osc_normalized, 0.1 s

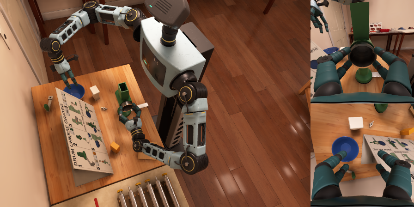R 449 -249 205, -12 31 -94, 7 95 30, 69, tips 19 -42 131, 19 43 131, -19 42 131, -19 -42 131. L 249 4 141, -16 -99 0, -98 16 -6, 50, tips 20 33 130, 19 -33 131, -19 -33 131, -19 33 131. Base. Camera 549 602 1301, -33 -41 -85, -86 51 8

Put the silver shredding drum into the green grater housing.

[0.127, -0.062, -0.107, -0.054, -0.083, 0.237, -0.23, 0.000, 0.000, 0.000, 0.000, 0.000, 0.000, 0.000, 0.000, 0.000, 0.000, 0.000, 0.000, -0.001, -0.019, 0.000, 0.000, 0.009, 0.000, 0.36, 0.000, 0.000, 0.000, 0.000, 0.000, 0.000, 0.000, 0.000, 0.000, 0.000, 0.000, 0.000, 0.000, 0.000, 0.000]
